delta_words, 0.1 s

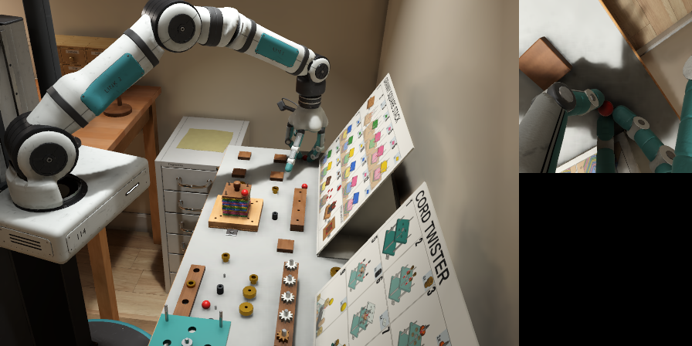R 146 643 1244, 0 100 0, 99 0 -15, 15, tips 0 -16 146, 111 -36 131, 9 13 147, -9 12 147, -113 -37 129. Base. Camera 658, 1 49 87, 100 -3 0

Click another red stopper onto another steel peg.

R right 0 close 15t500505500i502499498m496495500r504495500l500500500 B500500500
